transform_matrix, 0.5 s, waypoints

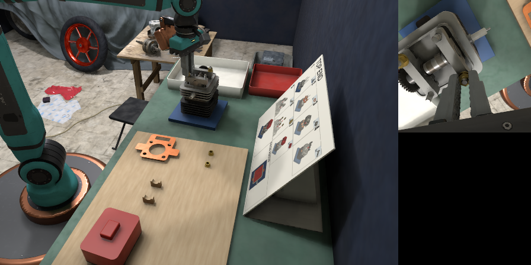R 597 45 960, 0 0 -100, -67 -74 0, 12. Camera 543 -861 1442, 8 77 -63, 100 -10 0
matrix: 0.741 -0.672 0.004 0.597 -0.672 -0.741 0.002 0.045 0.002 -0.004 -1.000 0.960; gripper: 0.012

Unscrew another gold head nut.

matrix: 0.984 -0.178 0.000 0.596 -0.178 -0.984 -0.005 0.045 0.001 0.005 -1.000 0.961; gripper: 0.006
